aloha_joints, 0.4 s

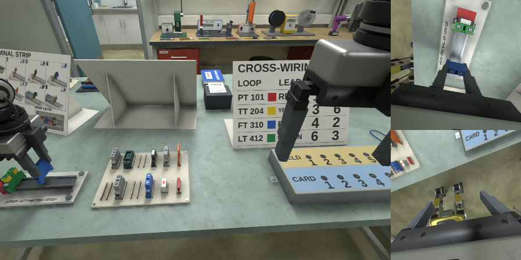R joints 100 42 -61 121 -63 115 -92, 305 -153 307, 0 0 -100, 0 -100 0, 110. L joints 98 70 -106 89 -87 81 -65, 446 426 95, 0 0 -100, 99 12 0, 37. Torso joints 430. Base. Camera 127 5 467, 80 5 -60, 6 -100 0
[1.713, 1.226, -1.853, 1.552, -1.519, 1.422, -1.137, 0.34, 1.750, 0.735, -1.065, 2.120, -1.092, 2.010, -1.612, 1.00, 0.430, 0.000, 0.000, 0.000]

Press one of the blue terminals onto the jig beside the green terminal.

[1.684, 1.294, -1.842, 1.438, -1.526, 1.414, -1.308, 0.25, 1.751, 0.735, -1.065, 2.120, -1.092, 2.010, -1.612, 1.00, 0.430, 0.000, 0.000, 0.000]
